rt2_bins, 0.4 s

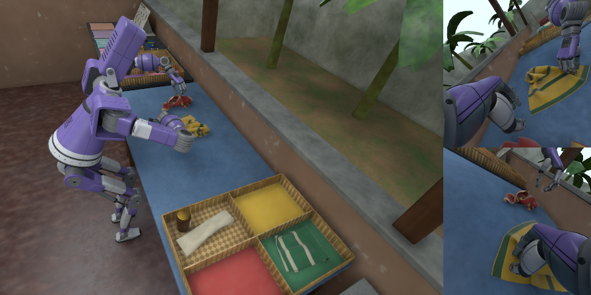R 390 60 16, 3 3 -100, 61 79 4, 15, tips 15 32 124, 21 62 125, 4 61 125, -12 62 121. L 540 306 146, 9 -16 -98, -48 85 -18, 29, tips 15 -24 124, 21 -68 125, 4 -68 125, -13 -68 122. Base. Camera 36 -1167 1025, 40 64 -66, 89 -44 11

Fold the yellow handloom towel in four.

0 128 128 128 128 128 128 203 128 128 128 128 128 128 128 128 128 128 128 128 142 82 96 136 133 115 194 128 127 128 128 129 128 128 129 128 128 129 128 128 128 128
